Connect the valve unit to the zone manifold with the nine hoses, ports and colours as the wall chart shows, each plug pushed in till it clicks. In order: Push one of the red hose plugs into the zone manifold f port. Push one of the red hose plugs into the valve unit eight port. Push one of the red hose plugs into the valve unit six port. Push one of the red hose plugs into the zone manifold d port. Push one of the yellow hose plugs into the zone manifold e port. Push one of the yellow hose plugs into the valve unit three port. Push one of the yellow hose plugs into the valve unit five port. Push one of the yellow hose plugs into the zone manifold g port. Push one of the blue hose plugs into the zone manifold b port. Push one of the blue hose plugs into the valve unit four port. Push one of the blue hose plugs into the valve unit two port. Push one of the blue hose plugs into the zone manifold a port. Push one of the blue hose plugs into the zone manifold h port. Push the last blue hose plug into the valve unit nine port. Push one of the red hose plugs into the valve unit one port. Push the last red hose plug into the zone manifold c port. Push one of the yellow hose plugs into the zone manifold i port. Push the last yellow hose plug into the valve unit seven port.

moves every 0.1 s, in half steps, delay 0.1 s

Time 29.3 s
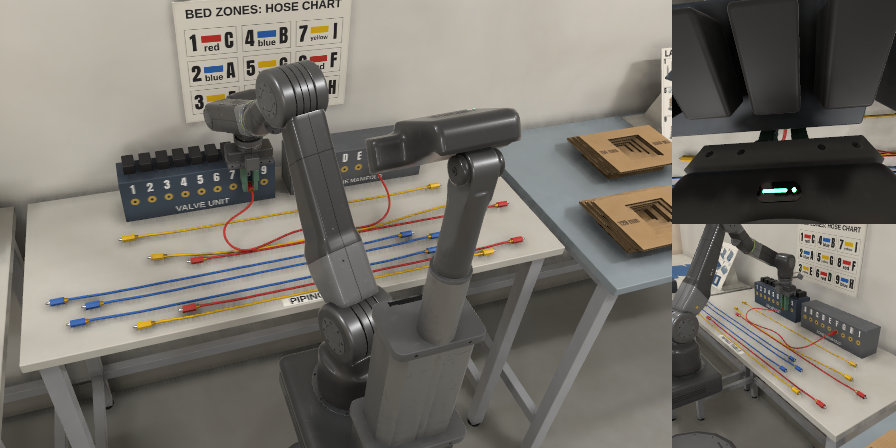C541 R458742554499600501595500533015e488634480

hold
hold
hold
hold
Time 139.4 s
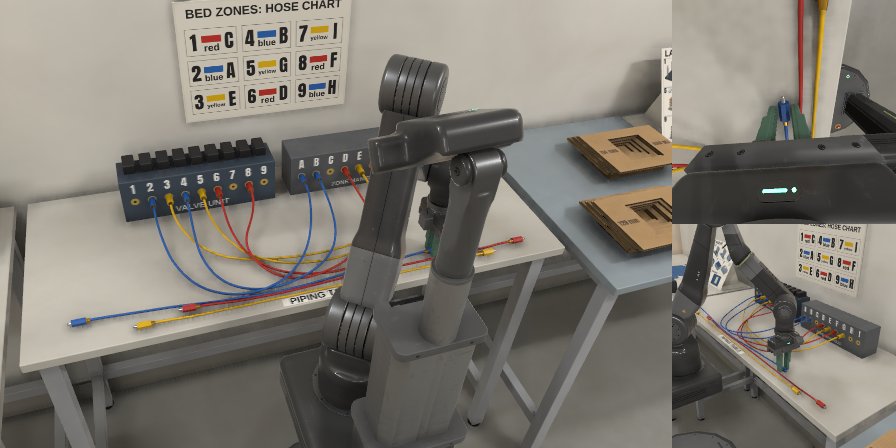C541 R572755516500600500534500406019e538623470

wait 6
R500500498
hold
hold
R498482500
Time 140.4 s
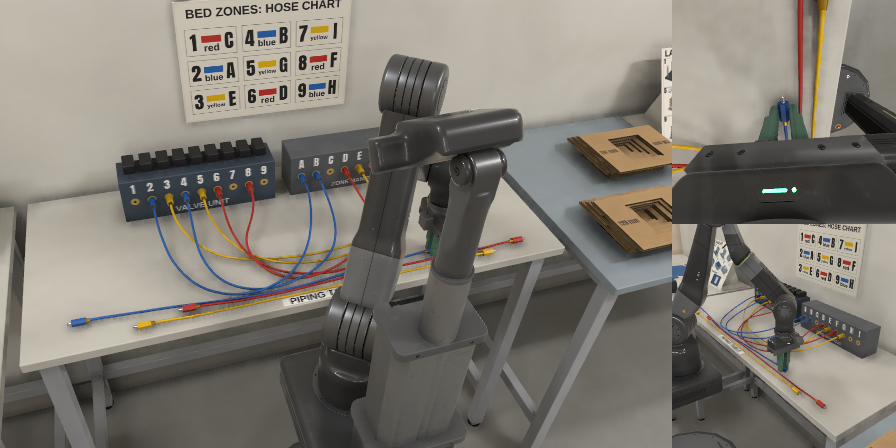C541 R572755516500600500534500406015e538624470

R497462505500498500500
R496450507502488500500
R494446512500478500500
R493438522500464500500
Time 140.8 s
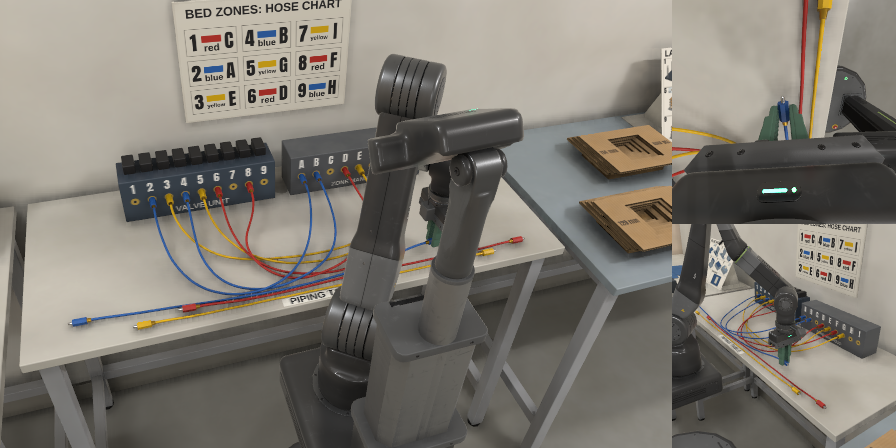C541 R572747517500600500540500408015e536621466

R489434540500452500500
R484444555500446500500
R481460568500446500500
R479480577500446500500
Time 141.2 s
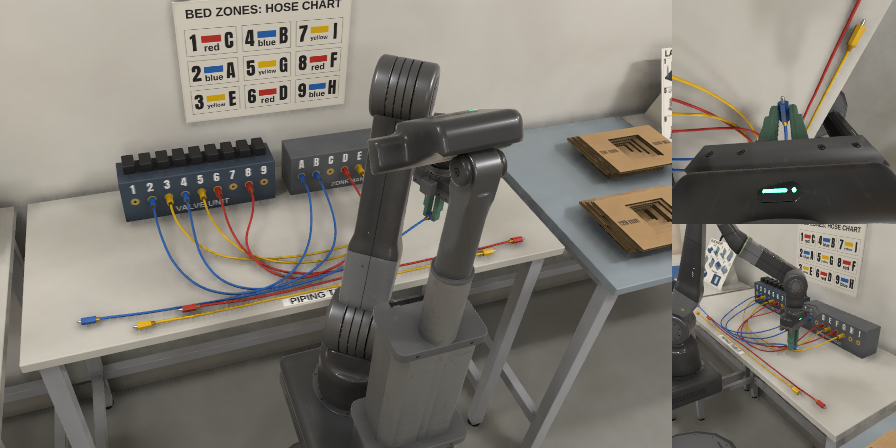C541 R569734527500600500570500429015e533620462

R479494579500446500500
R478500581500446500500
R478500583502446500500
R482500582502446500500
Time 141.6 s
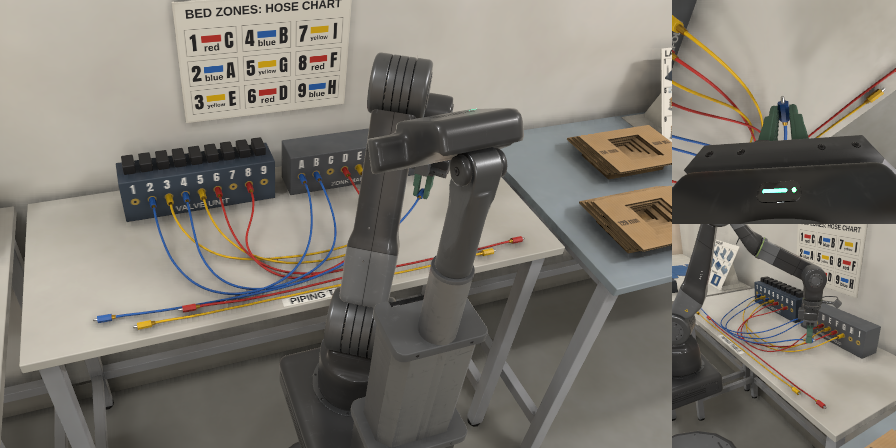C541 R565733545500600499593500463015e533624472

R486500581502446500500
R492502582500446500500
R498504581500448500500
R501512574502450500500
